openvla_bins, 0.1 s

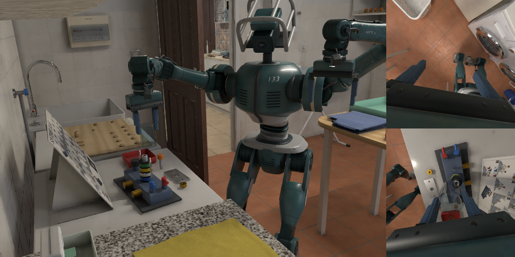R -153 0 1124, 6 95 31, -85 21 -48, 52. L 428 -89 1046, 5 95 30, -85 -12 51, 110. Base. Camera 1411, -5 -95 -30

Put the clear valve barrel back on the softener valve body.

125 131 126 128 128 128 98 128 128 128 128 128 128 255 128 128 128
